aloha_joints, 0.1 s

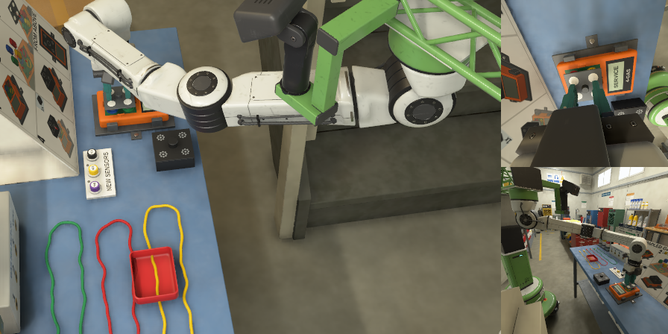R joints -49 78 85 48 -77 -86 33, 927 229 71, 0 0 -100, -54 -84 0, 30. Torso joints 450. Base. Camera -173 918 1417, 44 -45 -78, -68 -73 4
[-0.853, 1.363, 1.479, 0.835, -1.352, -1.494, 0.584, 0.32, 0.450, 0.000, 0.000, 0.000]

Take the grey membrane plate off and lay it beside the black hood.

[-0.856, 1.363, 1.479, 0.841, -1.352, -1.496, 0.582, 0.00, 0.450, 0.000, 0.000, 0.000]
